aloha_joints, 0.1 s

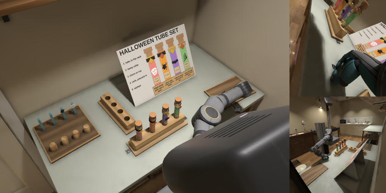R joints 39 91 -73 48 -71 -104 49, 363 -401 -2, 3 4 -100, 70 71 5, 5, tips 14 26 91, 15 50 92, 5 37 63. Torso joints 597. Base. Camera -67 304 960, 55 -39 -74, -58 -82 0
[0.687, 1.588, -1.280, 0.842, -1.242, -1.819, 0.847, 0.06, 0.014, 0.026, 0.091, 0.015, 0.050, 0.092, 0.005, 0.037, 0.063, 0.597, 0.000, 0.000, 0.000]

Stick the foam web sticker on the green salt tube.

[0.688, 1.588, -1.279, 0.840, -1.242, -1.818, 0.848, 0.00, 0.014, 0.028, 0.091, 0.015, 0.047, 0.092, 0.005, 0.037, 0.063, 0.597, 0.000, 0.000, 0.000]
